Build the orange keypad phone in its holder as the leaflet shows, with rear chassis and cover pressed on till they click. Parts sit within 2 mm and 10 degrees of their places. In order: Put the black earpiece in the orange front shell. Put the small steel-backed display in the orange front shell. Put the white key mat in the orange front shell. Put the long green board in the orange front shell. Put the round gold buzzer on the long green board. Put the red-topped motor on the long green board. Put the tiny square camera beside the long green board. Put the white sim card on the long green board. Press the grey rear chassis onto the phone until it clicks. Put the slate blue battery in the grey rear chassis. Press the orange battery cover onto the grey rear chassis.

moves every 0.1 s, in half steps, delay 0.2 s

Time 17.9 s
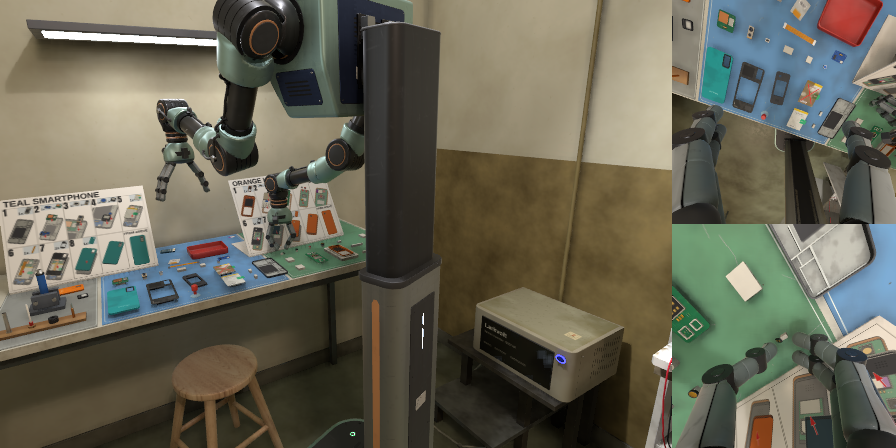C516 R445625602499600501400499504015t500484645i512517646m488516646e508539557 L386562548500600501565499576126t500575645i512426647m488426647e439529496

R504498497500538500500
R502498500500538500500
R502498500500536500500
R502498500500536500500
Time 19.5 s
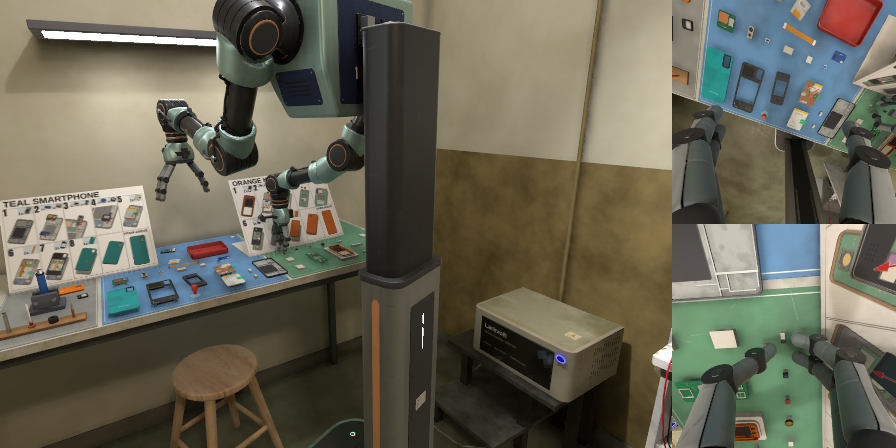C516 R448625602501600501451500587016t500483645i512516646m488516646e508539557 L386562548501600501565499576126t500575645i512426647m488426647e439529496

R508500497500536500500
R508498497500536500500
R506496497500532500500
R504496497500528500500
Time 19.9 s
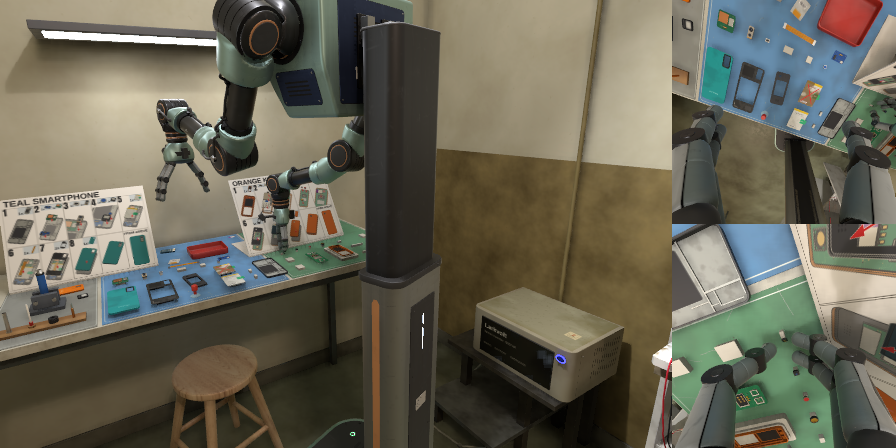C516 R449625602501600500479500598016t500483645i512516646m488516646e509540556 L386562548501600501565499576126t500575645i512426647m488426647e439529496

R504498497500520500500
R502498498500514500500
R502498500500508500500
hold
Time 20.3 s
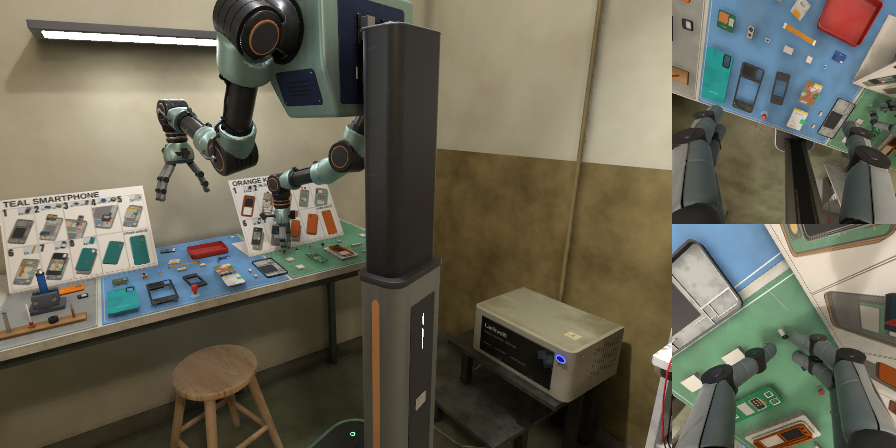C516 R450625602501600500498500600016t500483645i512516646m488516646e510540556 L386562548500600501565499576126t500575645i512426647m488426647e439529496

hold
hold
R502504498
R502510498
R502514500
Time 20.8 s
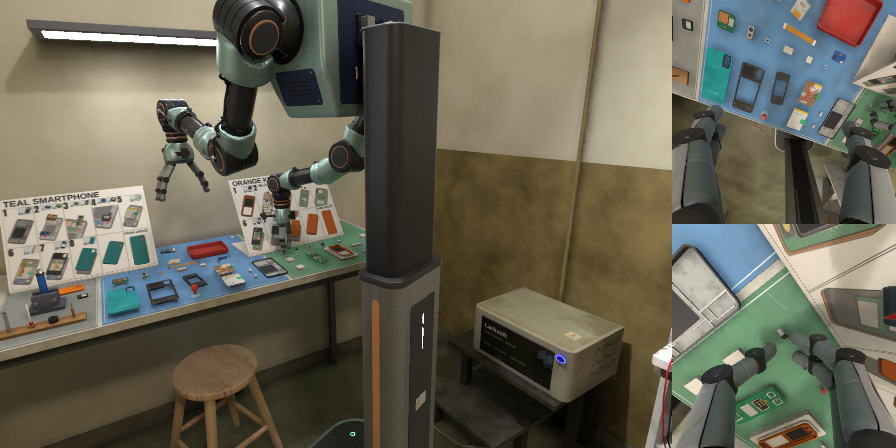C516 R450625602501600500502500600016t500483645i512516646m488516646e510540556 L386562548500600501565499576126t500575645i512426647m488426647e439529496

R500512502
R502512502
R502510500
R502506500
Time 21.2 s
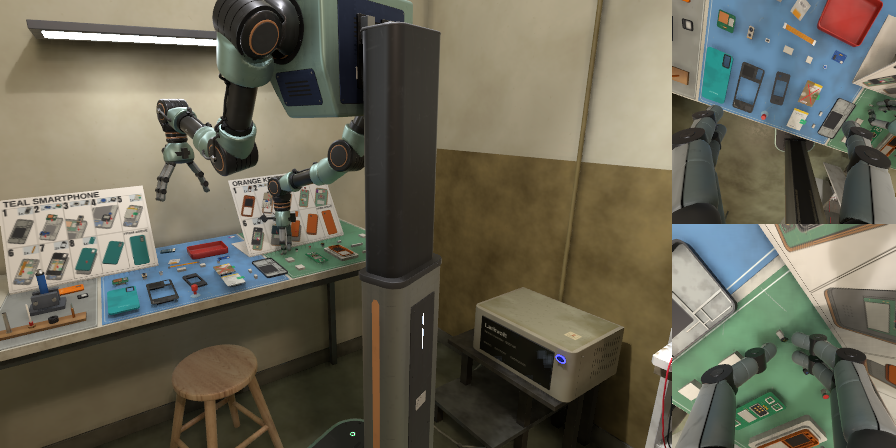C516 R450628602501600500502500600016t500483645i512516646m488516646e509539557 L386562548500600501565499576126t500575645i512426647m488426647e439529496

hold
hold
hold
R498502498
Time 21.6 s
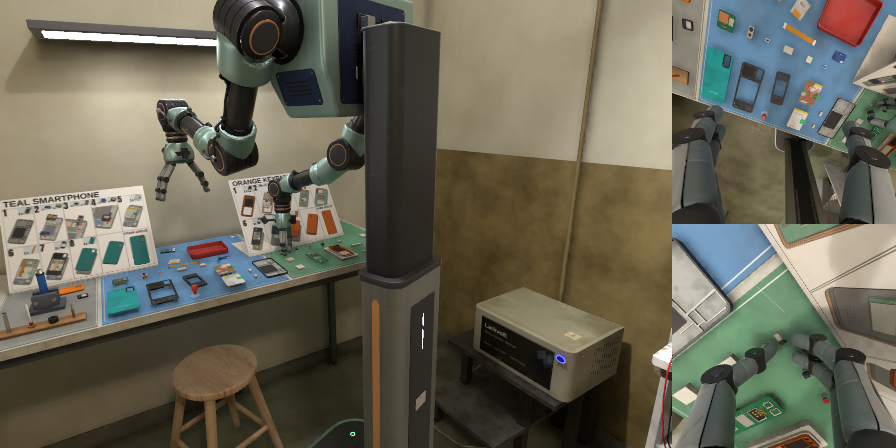C516 R450630602501600499502500600016t500483645i512516646m488516646e508539558 L386562548500600501565499576126t500575645i512426647m488426647e439529496

R497502496
hold
Ri500500501
Rm500500501
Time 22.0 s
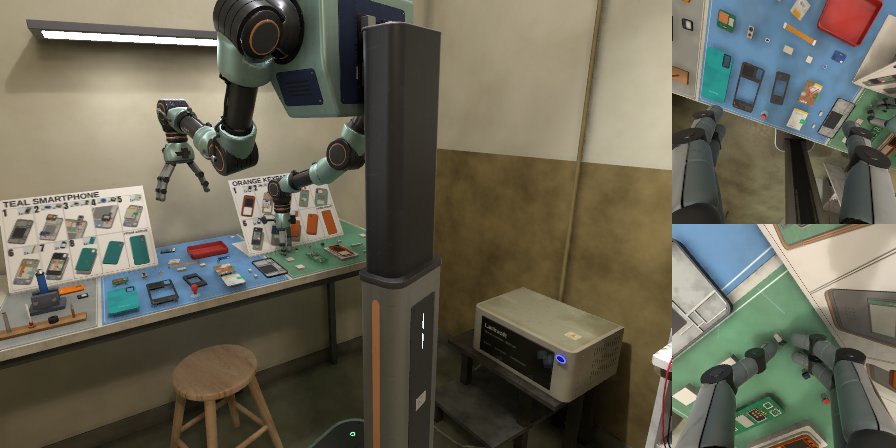C516 R450630602501600500502500600015t500483645i512516646m488516646e508539559 L386562548500600501565499576126t500575645i512426647m488426647e439529496

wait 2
R499502494
R499502494500500500500m500501500
hold
Ri500501500
R501500496
R502498498
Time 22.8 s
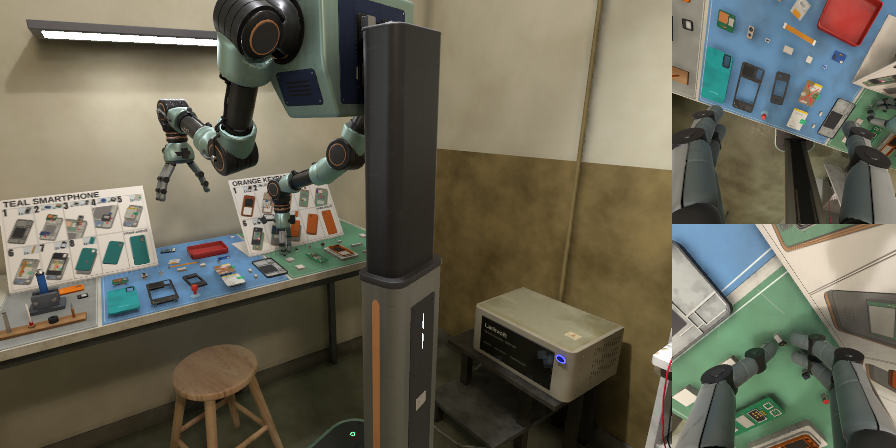C516 R450630602501600500503500600015t500483645i512515647m488515647e508539558 L386562548500600501565499576126t500575645i512426647m488426647e438529496

hold
Ri500501501
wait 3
R501498496504500499500
R503498495508500501500
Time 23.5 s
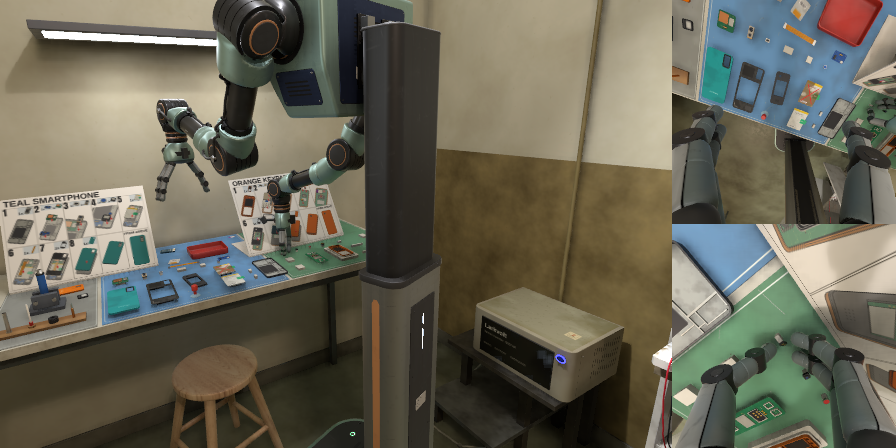C516 R450629602501600500502500600015t500483645i512516647m488516647e508539558 L386562548500600501565499576126t500575645i512426647m488426647e439529496

R503496495510500500500
R503496495510500500500i500501500
Ri500500499
R502498498
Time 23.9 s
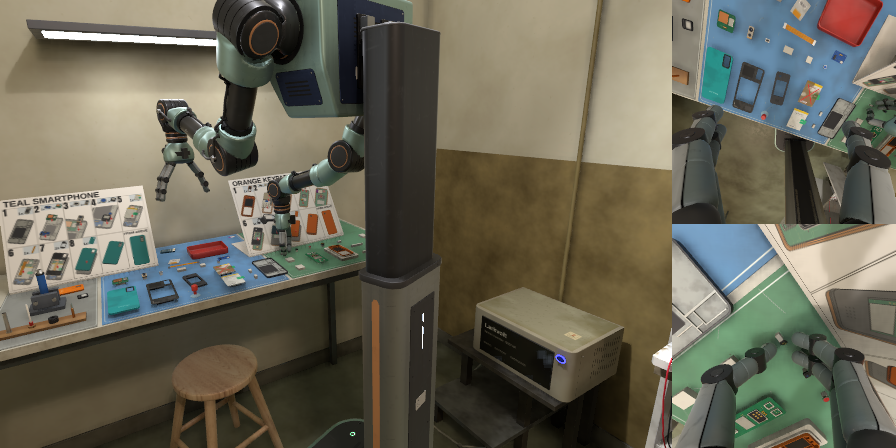C516 R450629602501600505502495600016t500483645i512517647m488516647e509540555 L386562548501600501565499576126t500575645i512426647m488426647e439529496

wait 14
R502500498
R502504498
hold
hold
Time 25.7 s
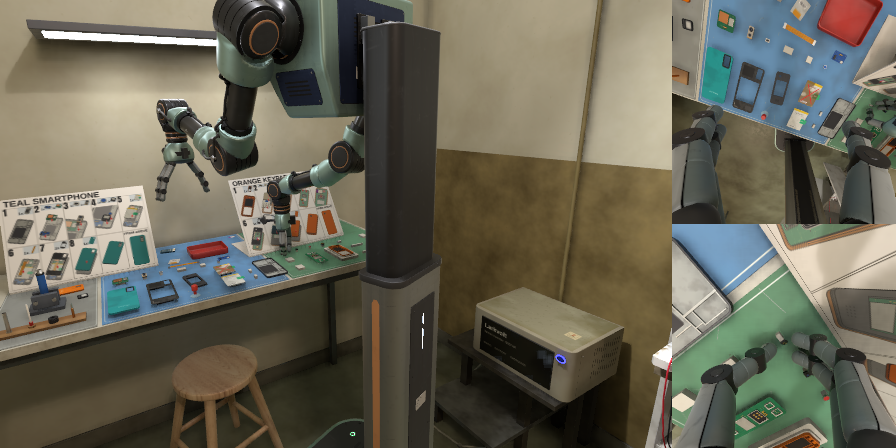C516 R450629602501600507502493600016t500483645i512516646m488516647e510540554 L386562548500600501565499576126t500575645i512426647m488426647e439529496

hold
Rt500498501
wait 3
R502502502496500499500t500497502
R502502502494500499500
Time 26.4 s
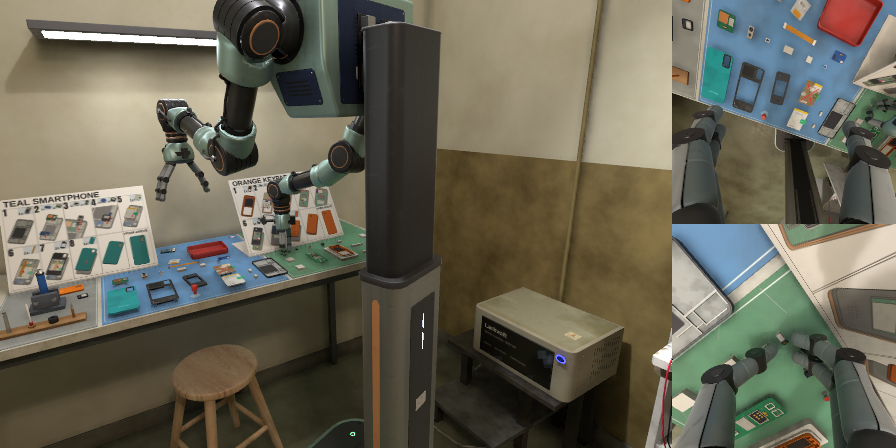C516 R450629602501600507502493600015t500484645i512516646m488516647e510540554 L386562548500600501565499576126t500575645i512426647m488426647e438529496

R502500502494500501500
hold
Rt500497501
R502502498
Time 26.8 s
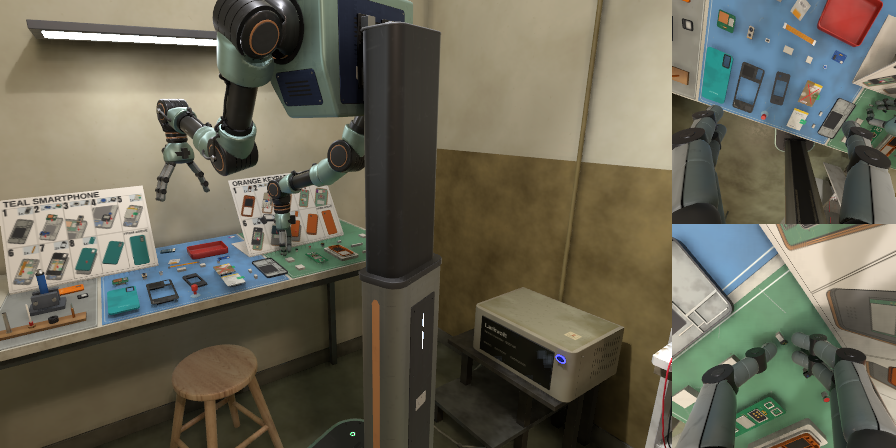C516 R450629602501600503502497600016t500483646i512516646m488516647e509540556 L386562548500600501565499576126t500575645i512426647m488426647e438529496

hold
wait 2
Rt500505500i500495500m500495500
R502504498
Rt500506500m500495500
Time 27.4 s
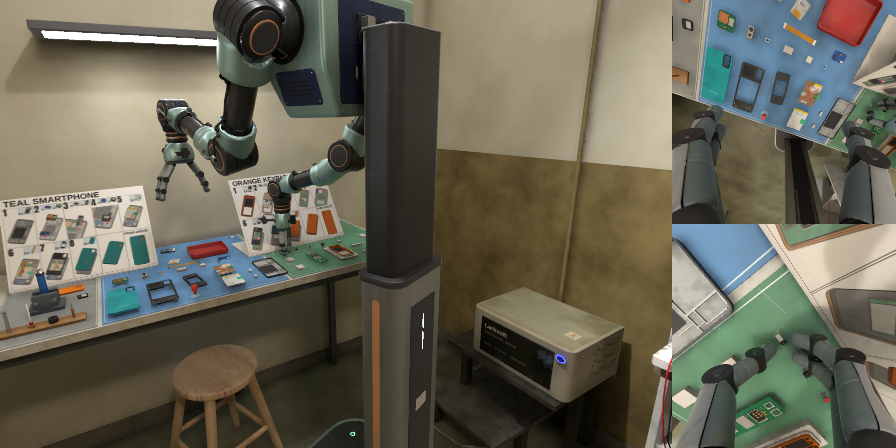C516 R450629602501600503502497600016t500483646i512516646m488516647e509540556 L386562548500600501565499576126t500575645i512426647m488426647e439529496

Rt500506500i500495500m500495500
Rt500506500i500495500m500495500
Rt500507499i500495500m500495500
Rt500508499i500500499m500495500
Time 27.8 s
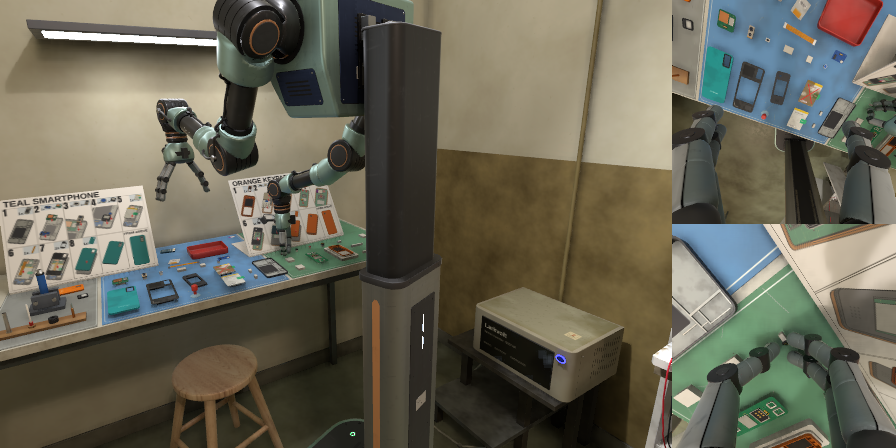C516 R450629601501600502502498600006t500487646i512511647m488510647e509540556 L386562548500600501565499576126t500575645i512426647m488426647e438529496

Rt500504498i500498499m500499499
hold
Rt500503498i500496499m500499499
hold
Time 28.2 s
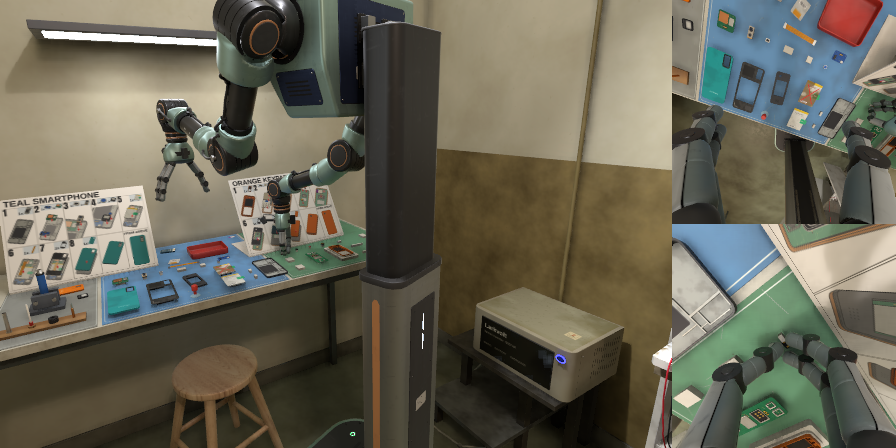C516 R450629601501600502502498600000t500491646i512510646m488505647e509540556 L386562548501600501565499576126t500575645i512426647m488426647e438529496

hold
Ri500498500
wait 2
R506502501500494498500
R507500503500488498500
R509500503498480498500
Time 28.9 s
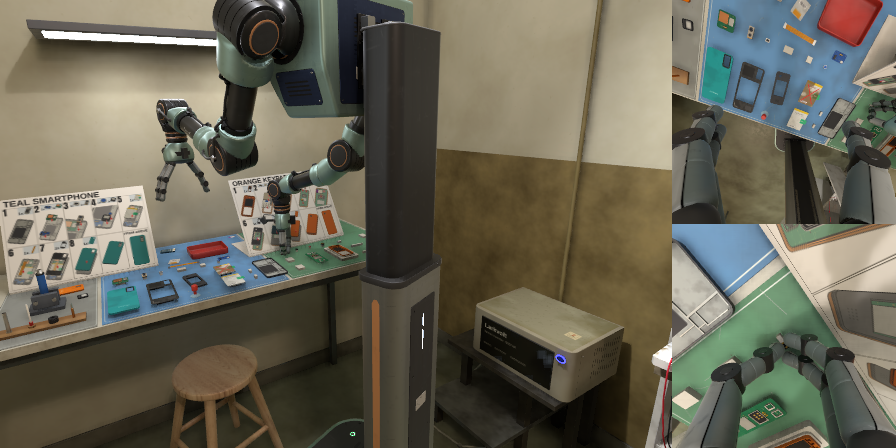C516 R450630602501600503502497600000t500492645i512508646m488505646e509540556 L386562548500600501565499576126t500575645i512426647m488426647e439529496

R510498502496476501500
R510498502498472500500
R509498503500472500500t500501500
R504498501500472500500
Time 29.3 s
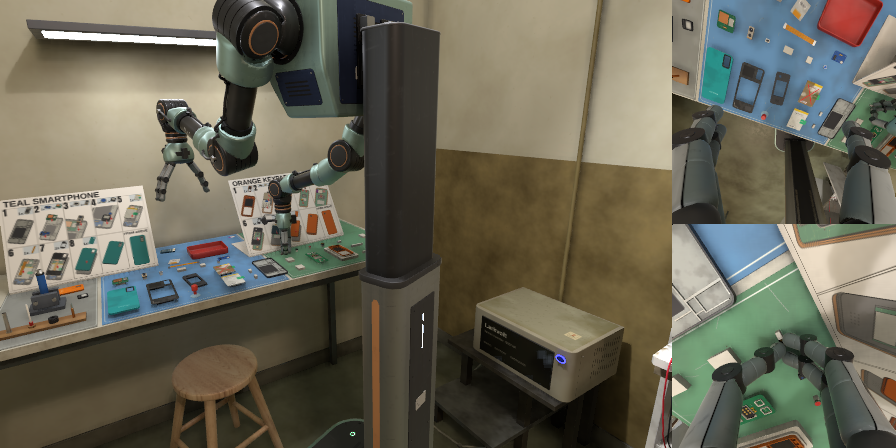C516 R451630603501600501488499599000t500493644i512507646m488505646e509540557 L386562548501600501565499576126t500575645i512426647m488426647e439529496

R505498503500472500500
R503498504500472500500
R503498506500474500500
R503498504500476500500
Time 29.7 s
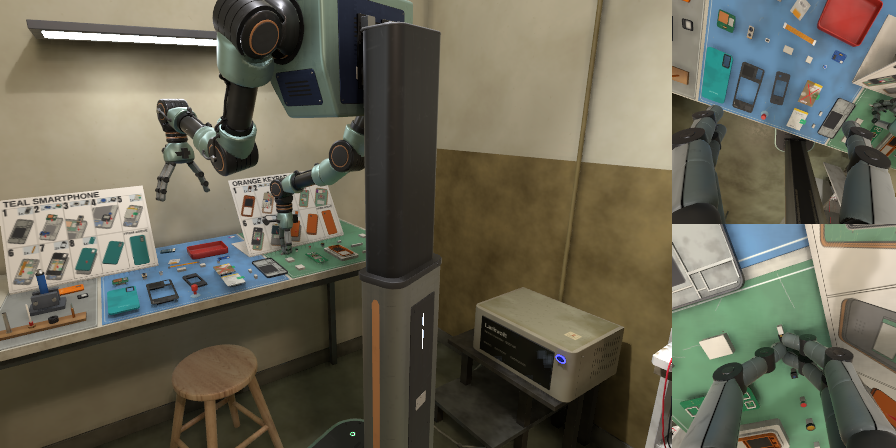C516 R452630604501600501468499595000t500494645i512506646m488505646e510540558 L386562548501600501565499576126t500575645i512426647m488426647e439529496

R505498503500480500500
R504498501500484500500
R504498501500488500500
R502498500
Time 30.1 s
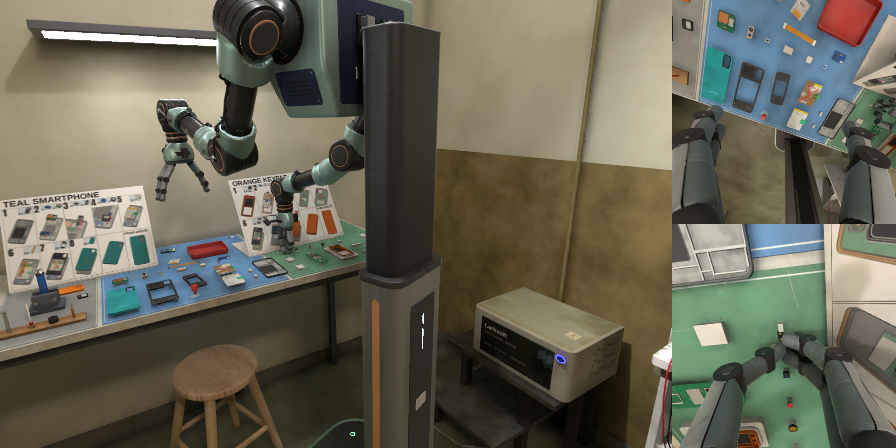C516 R452630604501600501454499589000t500494645i512506646m488505646e510540559 L386562548501600501565499576126t500575645i512426647m488426647e439529496

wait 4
R502498498
R501498496
R503498491
R504496489
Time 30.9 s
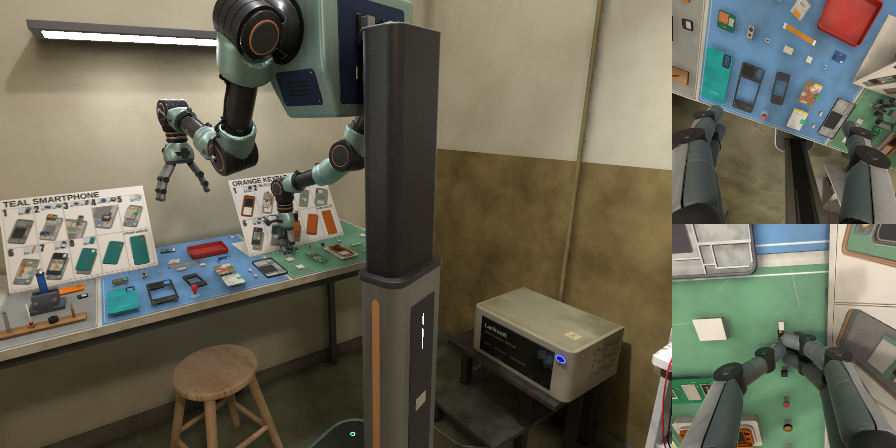C516 R452630605501600501450500586000t500494645i512506646m488505646e510540559 L386562548500600501565499576126t500575645i512426647m488426647e439529496

R506496489
R507498491
R505498491
R504498489
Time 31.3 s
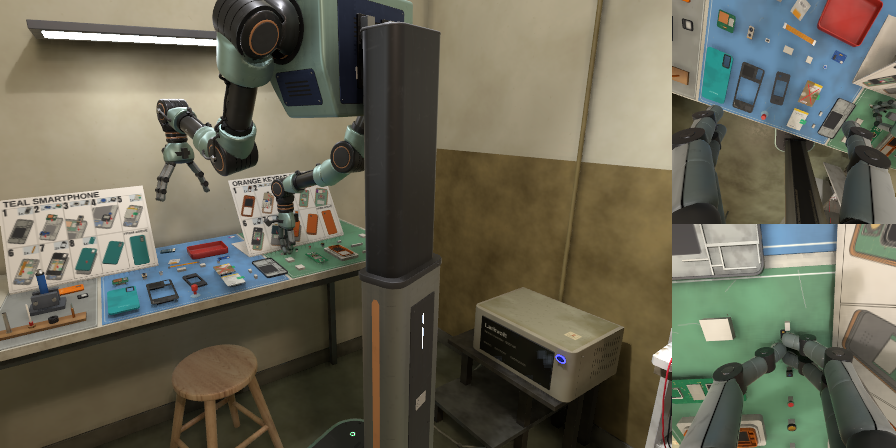C516 R452629603501600501450500586000t500494645i512506646m488505646e511540557 L386562548500600501565499576126t500575645i512426647m488426647e439529496

R504498487
R504498489
R505498491
R505498493
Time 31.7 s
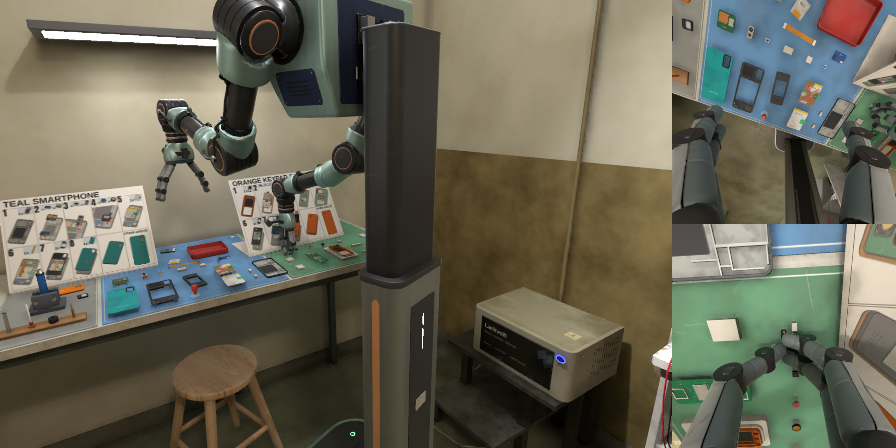C516 R453629601501600501450500586000t500494645i512506646m488505646e512541555 L386562548501600501565499576126t500575645i512426647m488426647e439529496

hold
R504498497
hold
hold
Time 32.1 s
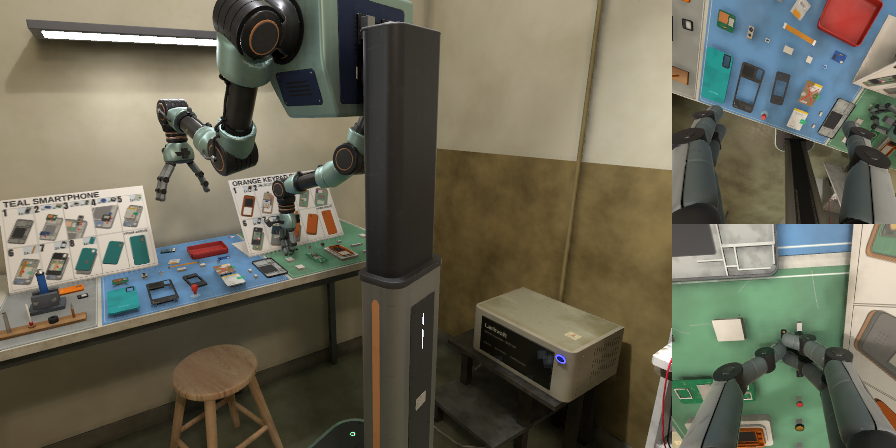C516 R454629600501600501450500586000t500494645i512506646m488505646e513542554 L386562548501600501565499576126t500575645i512426647m488426647e439529496

R502498498
hold
hold
R503500495
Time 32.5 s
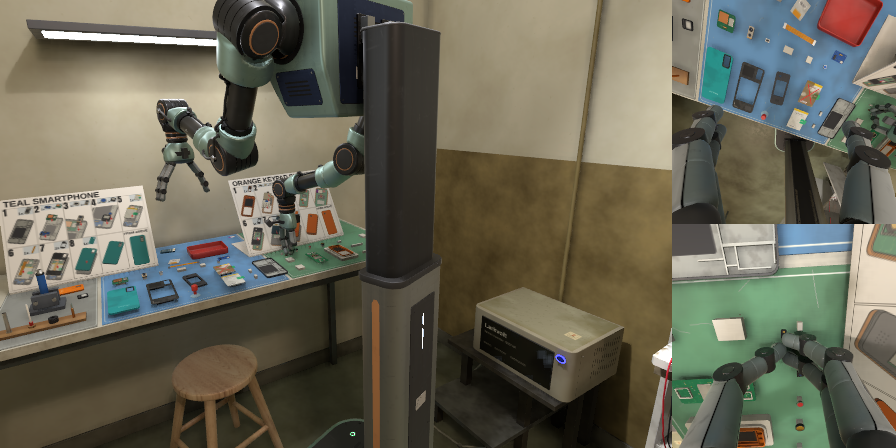C516 R454629600501600501450500586000t500494645i512506646m488505646e513542554 L386562548501600501565499576126t500575645i512426647m488426647e439529496

hold
R505500491
R506500489
R508500487
R508500487
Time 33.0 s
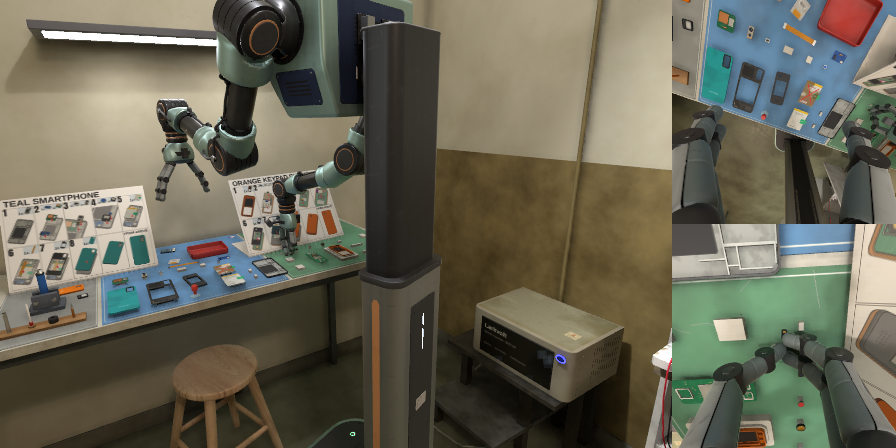C516 R454629600501600501450499586000t500494645i512507646m488505646e514542553 L386562548500600501565499576126t500575645i512426647m488426647e439529496

R508498489
R506498489
R507498491
R505498493
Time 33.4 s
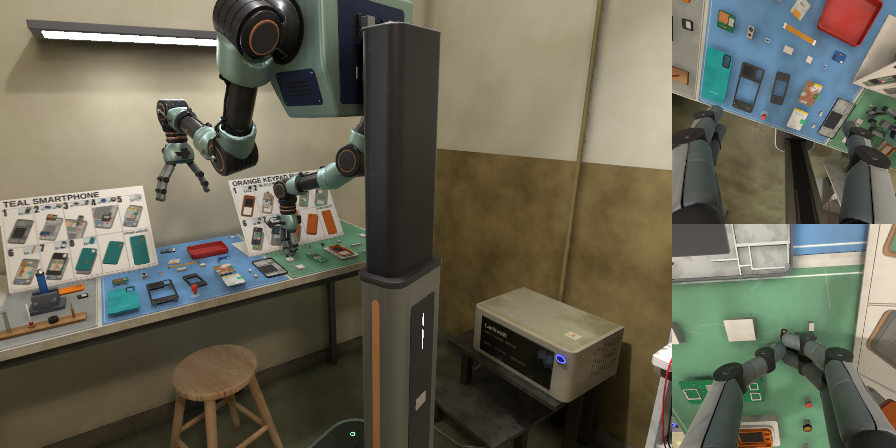C516 R455630598501600501450500586000t500494645i512506646m488505646e515543551 L386562548501600501565499576126t500575645i512426647m488426647e439529496

R505498495
hold
hold
hold
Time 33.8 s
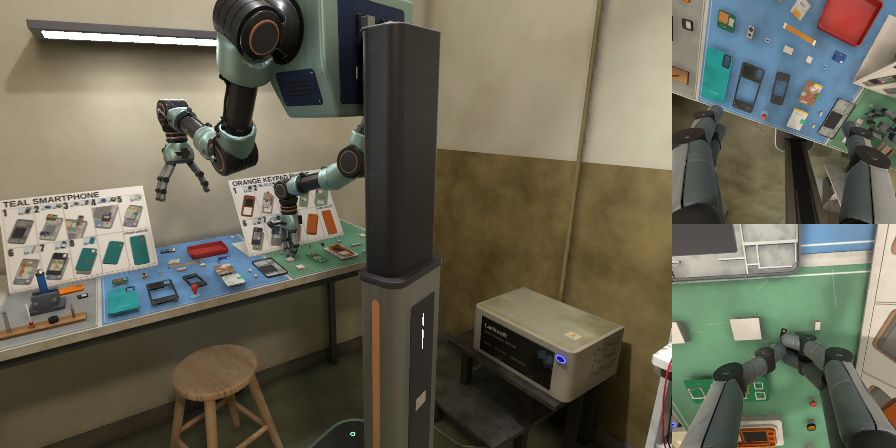C516 R456630596501600501450500586000t500494645i512506646m488505646e516543550 L386562548501600501565499576126t500575645i512426647m488426647e439529496

hold
R502498498
R502496498
R501490496
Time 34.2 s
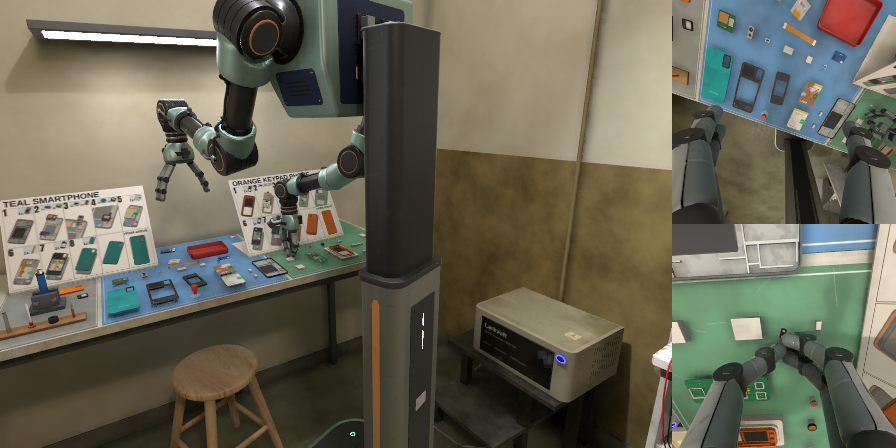C516 R456630596501600501450500586000t500494645i512506646m488505646e516544550 L386562548501600501565499576126t500575645i512426647m488426647e439529496

R501484496500498500500
R502484498500488500500
R502484498500478500500
R500486498500470500500
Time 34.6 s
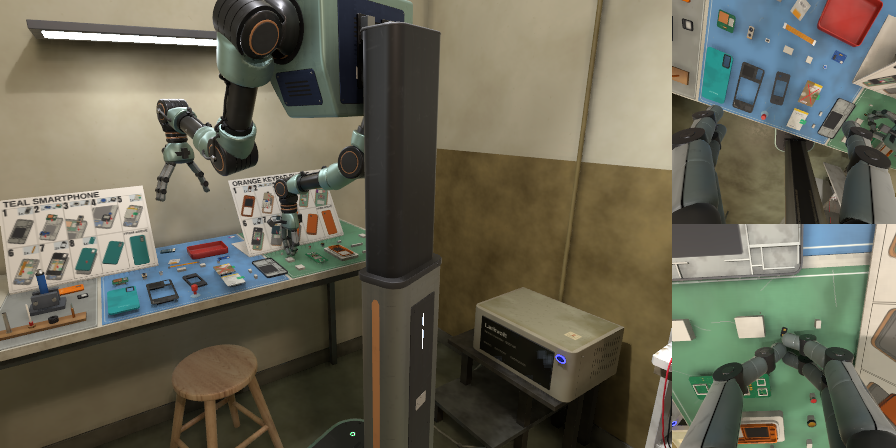C516 R456628596501600501449500586000t500494645i512506646m488505646e517544549 L386562548501600501565499576126t500575645i512426647m488426647e439529496

R500488498500464500500
R498490500500462500500
R498490498500462500500
R498490498500462500500
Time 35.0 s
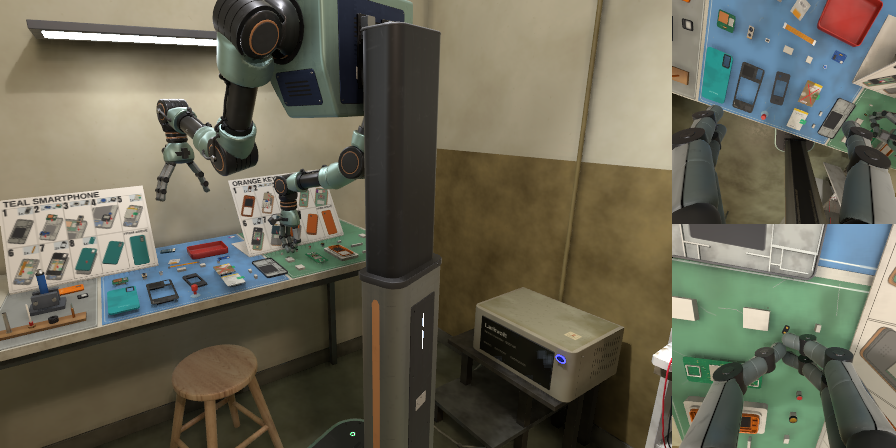C516 R456625596501600501431500572000t500494645i512506646m488505646e517544548 L386562548501600501565499576126t500575645i512426647m488426647e439529496

R497492496500462500500
R496492499500462500500
R496492499500462500500
R496494499500460500500
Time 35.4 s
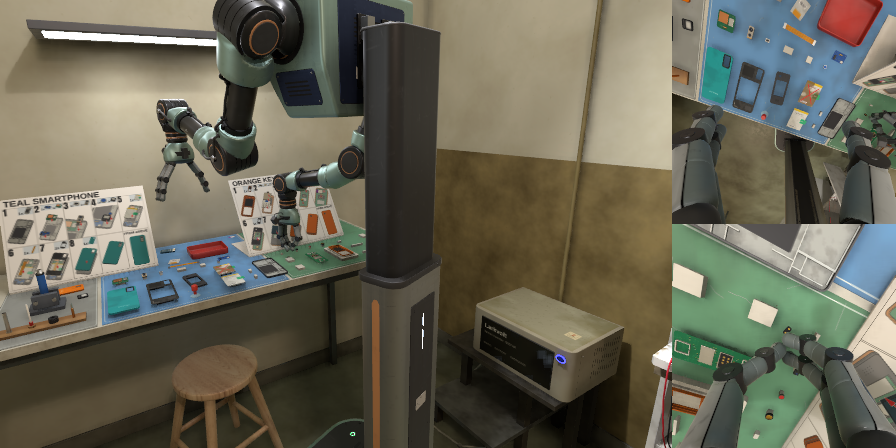C516 R455624595500600501414500551000t500494645i512506646m488505646e517544548 L386562548501600501565499576126t500575645i512426647m488426647e439529496

R495494497500462502500
R494496499500468502500
R496496499500472500500
R496498499500478500500
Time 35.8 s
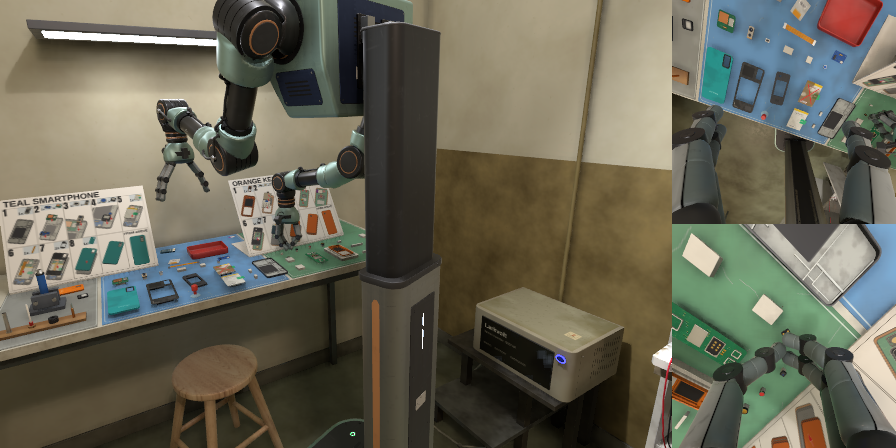C516 R453623595499600501403499526000t500494645i512506646m488505646e516544548 L386562548501600501565499576126t500575645i512426647m488426647e439529496

R497498496500484500500
hold
hold
hold
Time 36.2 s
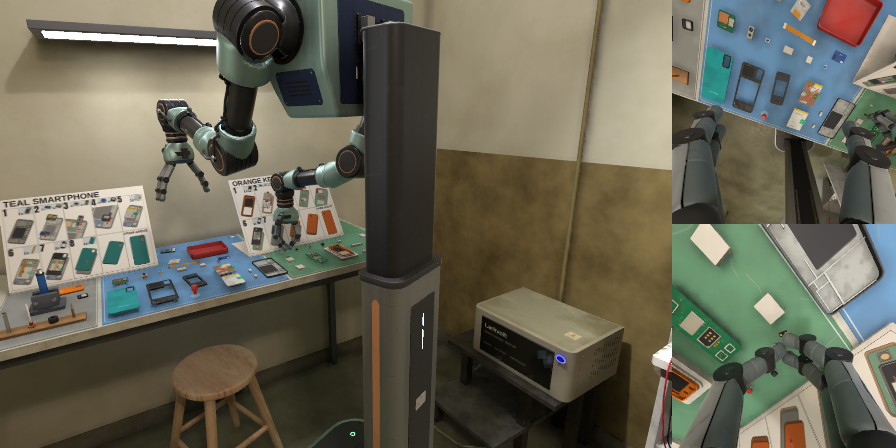C516 R452623595499600501401499512000t500494645i512506646m488505646e515543548 L386562548501600501565499576126t500575645i512426647m488426647e439529496

hold
hold
R502498500
hold
R502498500
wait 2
Rt500497501i500503501m500503501
Rt500480507i500519506m500517505
Rt500460508i500537507m500542507
Rt500448503i500555501m500556502
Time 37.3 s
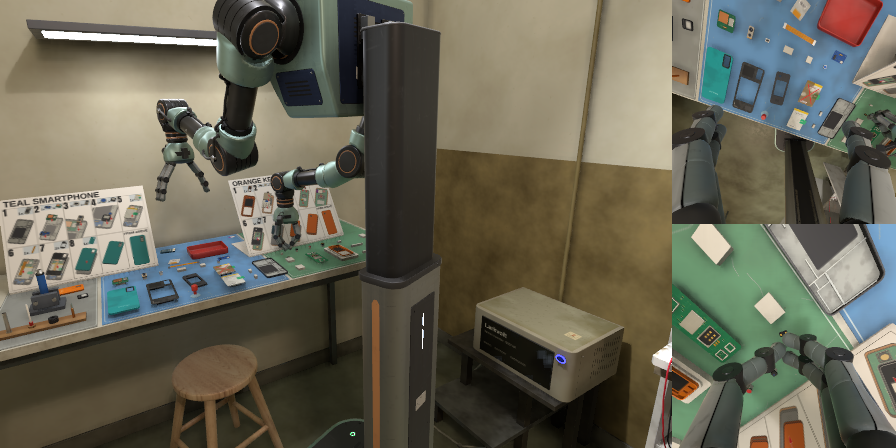C516 R452623595499600501401499512000t500493645i512507646m488505646e515543548 L386562548501600501565499576126t500575645i512426647m488426647e439529496

Rt500451495m500543499
Rt500471494i500527496m500526496
Rt500483495i500518495m500518495
Rt500492497
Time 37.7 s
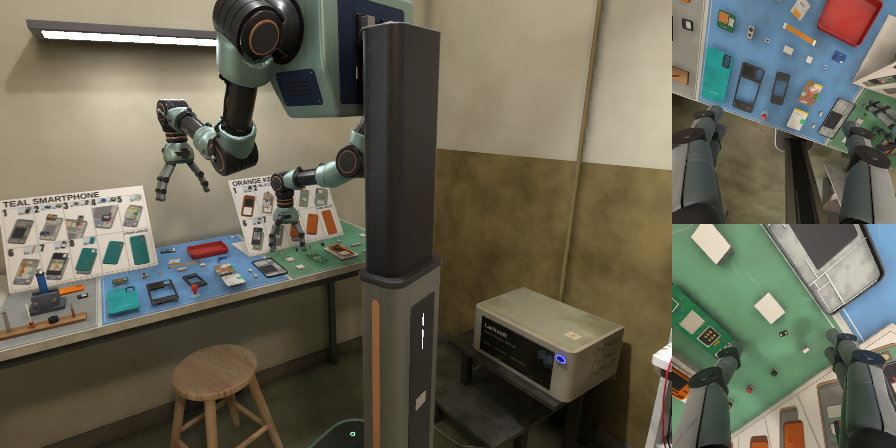C516 R452623595499600501401499512106t500436650i512560651m488559651e515543548 L386562548501600501565499576126t500575645i512426647m488426647e439529496

hold
R502500500t500504499i500497499m500497499
R502504500t500512499i500489499m500490499
R502510500t500513500m500489500
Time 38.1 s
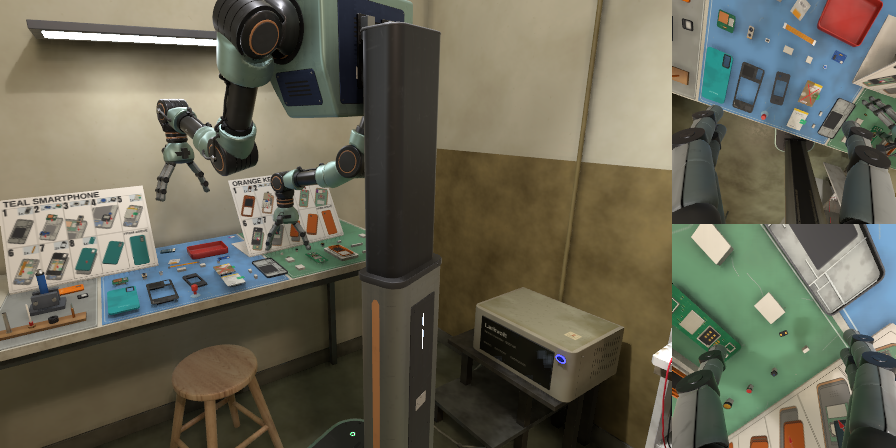C516 R452623595499600501401499512126t500426646i512573647m488573647e515543548 L386562548501600501565499576126t500575645i512426647m488426647e439529496

R504512499t500510499i500490499m500490499
R504512501t500507500i500489500m500489500
R502512500t500505500i500488500m500489500
R500510498t500505500i500487500m500489500
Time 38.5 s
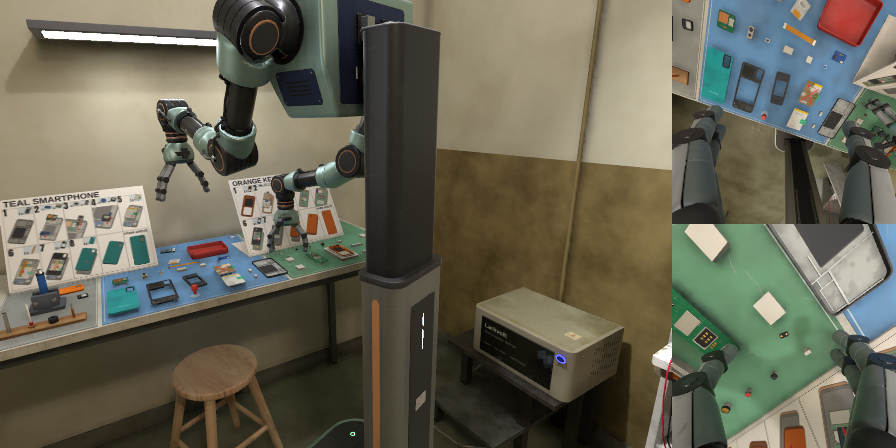C516 R452625595499600501401499512104t500439646i512561646m488561647e515543549 L386562548501600501565499576126t500575645i512426647m488426647e439529496

Rt500506500i500488497m500489498
Rt500507500i500488492m500489494
Rt500508500i500487485m500488488
Rt500509498i500488487m500488486
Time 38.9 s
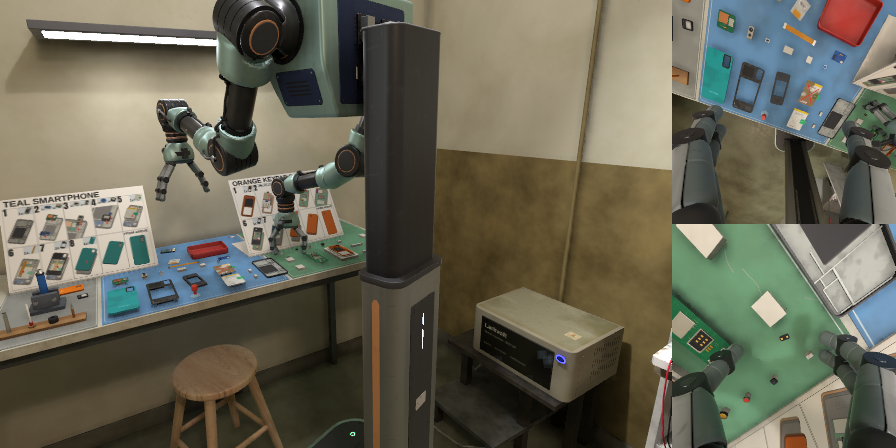C516 R453627595500600501401499512080t500447646i512543645m488545646e515543550 L386562548500600501565499576126t500575645i512426647m488426647e439529496

Rt500509494i500490492m500489490
Rt500509491i500490497m500489495
Rt500510487m500490498
Rt500511489m500494499
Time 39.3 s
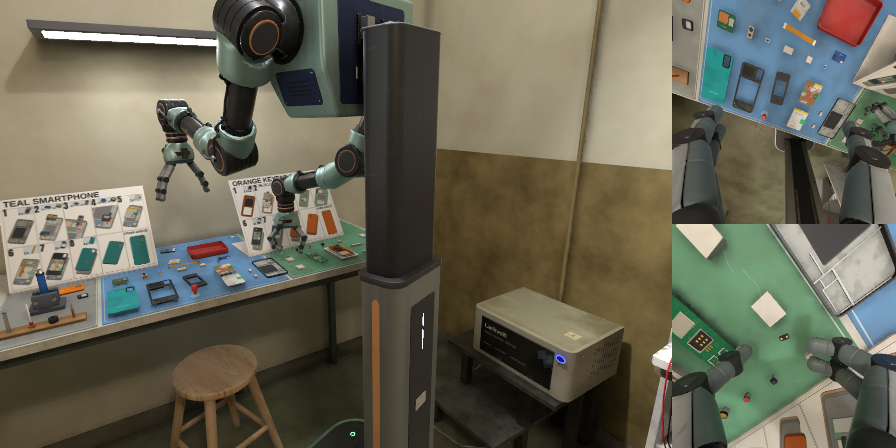C516 R453627595499600501401499512057t500456644i512530631m488531632e515543550 L386562548500600501565499576126t500575645i512426647m488426647e439529496

Rt500509493i500495500m500494500
Rt500507497i500496500m500496500
Rt500506499
Rt500505500
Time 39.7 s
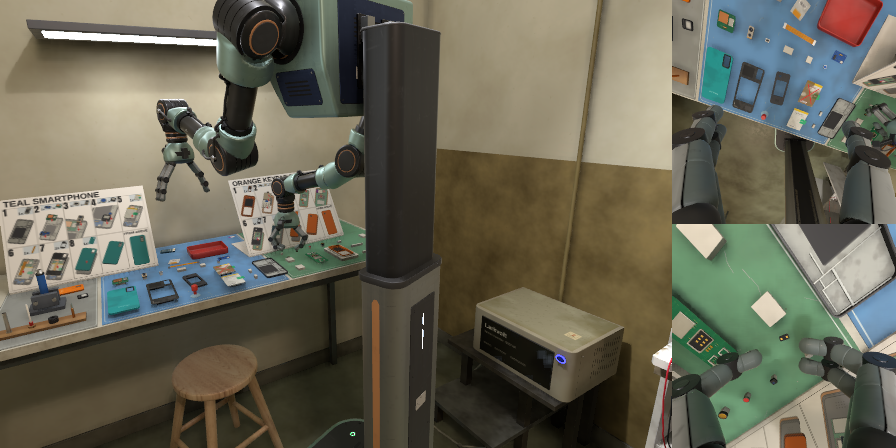C516 R453627595499600501401499512034t500470630i512522631m488521631e515543550 L386562548501600501565499576126t500575645i512426647m488426647e439529496

hold
Rt500502500
Rt500504500
Rt500501500i500499500m500499500
Rt500501500m500500499
Rt500502500i500500501m500501500
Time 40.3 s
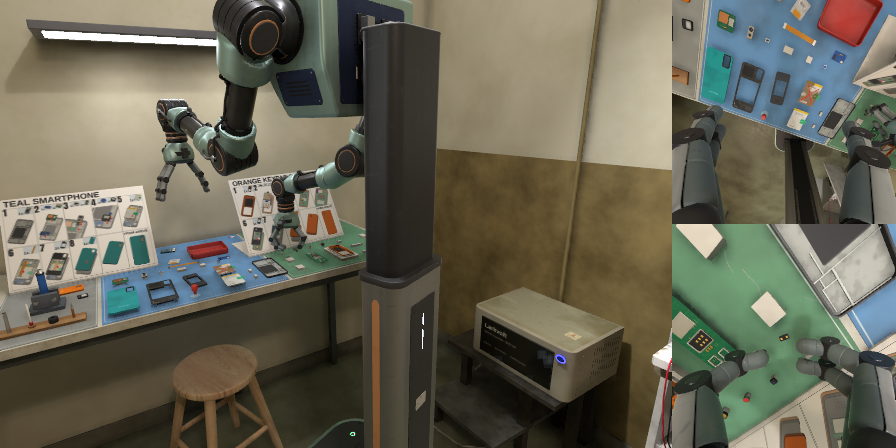C516 R452627595499600501401499512025t500478629i512519630m488519631e515543550 L386562548501600501565499576126t500575645i512426647m488426647e439529496

Ri500501500m500501500
hold
hold
hold
hold
Ri500499500
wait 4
R502502498
R502504498
R500508498
R500510498
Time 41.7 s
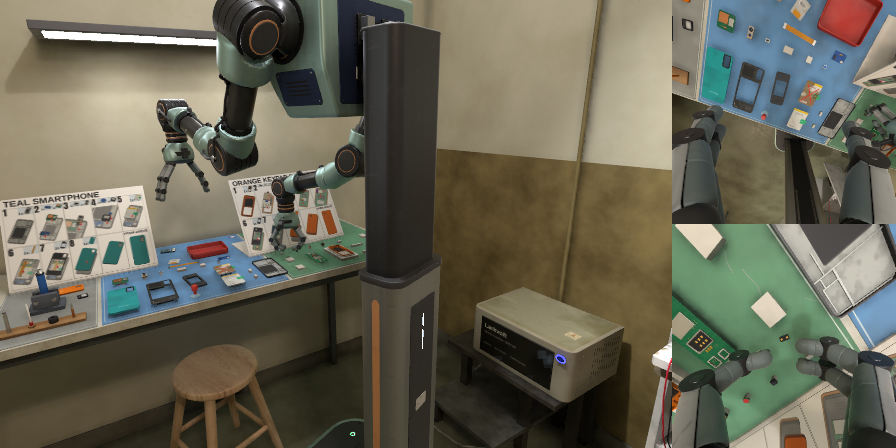C516 R453628595500600501401499512022t500480629i512519630m488520630e515543550 L386562548500600501565499576126t500575645i512426647m488426647e439529496

R502512498
R502512498
R502512498
R500510498
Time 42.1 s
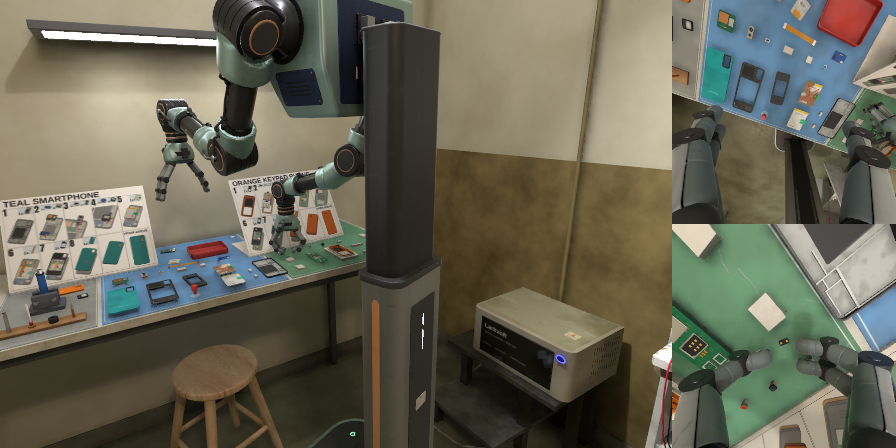C516 R452630595500600501401499512022t500480629i512519630m488520630e514543550 L386562548501600501565499576126t500575645i512426647m488426647e439529496

R500510498
R500506500
R500504500
R500502498
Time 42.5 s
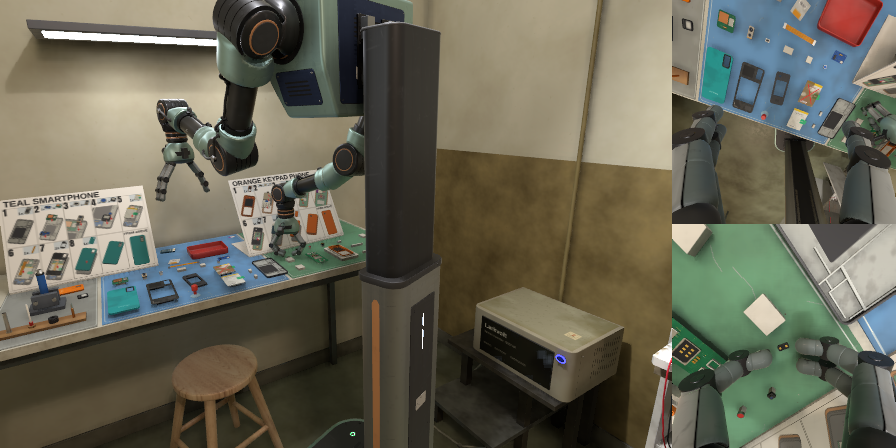C516 R452633595499600501401499512022t500480629i512519630m488520630e513542551 L386562548500600501565499576126t500575645i512426647m488426647e439529496

Rm500500501
hold
hold
hold
hold
